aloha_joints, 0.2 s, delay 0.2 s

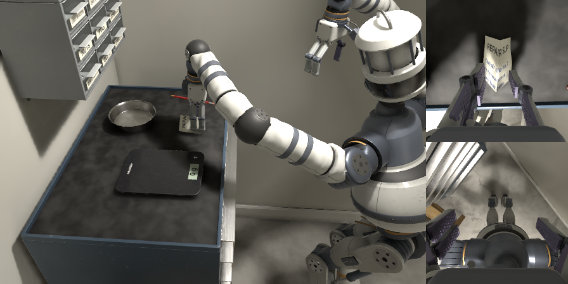R joints 170 -1 93 61 -37 -114 76, 278 36 185, 0 0 -100, 0 -100 0, 120. L joints 154 46 65 63 -69 -107 57, 475 374 36, 1 1 -100, 69 -73 0, 40. Torso joints 374. Camera -225 930 685, 58 -51 -64, -66 -75 0
[2.680, 0.796, 1.139, 1.093, -1.197, -1.870, 1.003, 0.33, 2.960, -0.014, 1.618, 1.068, -0.651, -1.998, 1.321, 1.00, 0.374]

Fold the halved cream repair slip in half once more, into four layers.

[2.676, 0.793, 1.141, 1.082, -1.190, -1.875, 0.998, 0.20, 2.960, -0.014, 1.617, 1.068, -0.651, -1.998, 1.321, 1.00, 0.374]
